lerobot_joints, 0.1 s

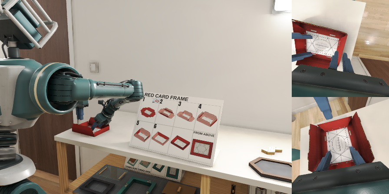R joints 83 24 -111 82 -58 35 -54, 490 27 830, -1 65 -76, 100 2 0, 58. L joints 88 36 -101 96 -92 78 -119, 478 146 872, 0 -2 -100, -1 100 -2, 14. Torso joints 376. Base. Camera -461 -854 1287, 85 48 -21, 50 -87 1
{"right_j1.pos": 83.3, "right_j2.pos": 23.5, "right_j3.pos": -110.5, "right_j4.pos": 82.1, "right_j5.pos": -58.5, "right_j6.pos": 35.2, "right_j7.pos": -53.9, "right_grip.pos": 53, "left_j1.pos": 88.5, "left_j2.pos": 35.8, "left_j3.pos": -100.7, "left_j4.pos": 95.5, "left_j5.pos": -92.1, "left_j6.pos": 77.6, "left_j7.pos": -119.3, "left_grip.pos": 13, "t1.pos": 376.2, "forward.pos": 0.0, "left.pos": 0.0, "turn_left.pos": 0.0}

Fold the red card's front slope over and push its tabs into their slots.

{"right_j1.pos": 82.8, "right_j2.pos": 23.3, "right_j3.pos": -110.5, "right_j4.pos": 81.6, "right_j5.pos": -58.5, "right_j6.pos": 35.2, "right_j7.pos": -54.3, "right_grip.pos": 32, "left_j1.pos": 89.5, "left_j2.pos": 38.0, "left_j3.pos": -98.9, "left_j4.pos": 102.9, "left_j5.pos": -90.8, "left_j6.pos": 77.4, "left_j7.pos": -114.5, "left_grip.pos": 0, "t1.pos": 376.2, "forward.pos": 0.1, "left.pos": -0.1, "turn_left.pos": 0.0}
